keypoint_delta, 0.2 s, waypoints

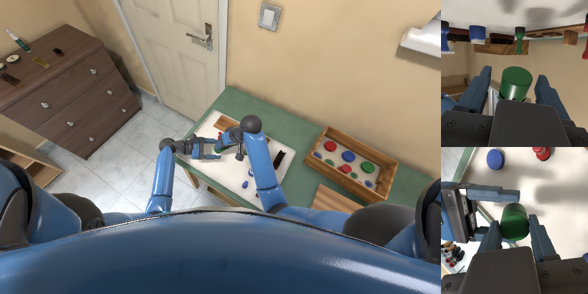R 8 682 353, -43 90 11, 87 37 33, 41. L -13 715 354, 95 30 9, -5 -14 99, 66. Base. Camera 817, 0 89 46, 100 0 0

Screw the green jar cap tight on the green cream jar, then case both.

R500499501510506497490496500 L513505502501505460497494539 B500500500
